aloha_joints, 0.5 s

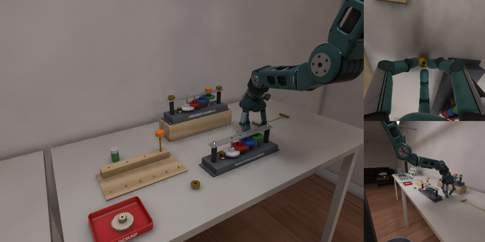R joints 7 14 65 -13 -40 -160, 509 -70 832, 0 0 -100, -94 34 0, 17, tips 0 -21 150, 12 7 148, -12 7 148. Torso joints 836. Base. Camera -151 546 1257, 83 -39 -40, -44 -90 -3
[0.126, 0.242, 1.133, -0.222, -0.701, -2.798, 0.11, 0.000, -0.021, 0.150, 0.012, 0.007, 0.148, -0.012, 0.007, 0.148, 0.836, 0.000, 0.000, 0.000]

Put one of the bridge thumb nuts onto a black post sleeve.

[0.125, 0.257, 1.060, -0.240, -0.643, -2.775, 0.26, 0.000, -0.027, 0.153, 0.023, 0.014, 0.153, -0.023, 0.014, 0.152, 0.836, 0.000, 0.000, 0.000]
